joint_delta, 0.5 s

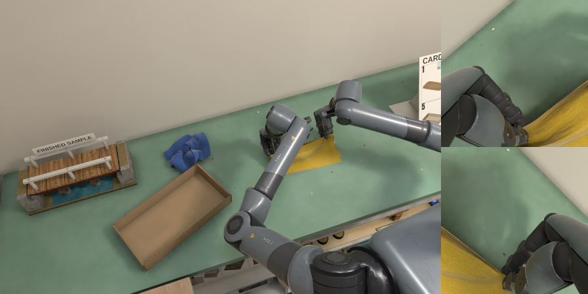R joints 45 42 -43 100 47 -89 51, 605 -140 55, -30 0 -95, 95 1 -30, 0, tips 15 37 124, 24 49 125, 6 51 125, -13 47 121. L joints 49 28 -45 93 40 -92 51, 610 52 55, -29 1 -96, -95 6 29, 0, tips 17 -35 125, 24 -51 125, 6 -50 126, -13 -47 121. Torso joints 650. Camera -50 464 1027, 60 -19 -77, -38 -92 -7

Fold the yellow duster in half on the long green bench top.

R561443483339543515435501t503519493i499489496m500496498r500500500 L560452495335547530440500t502481493i499512496m500508497r500500500
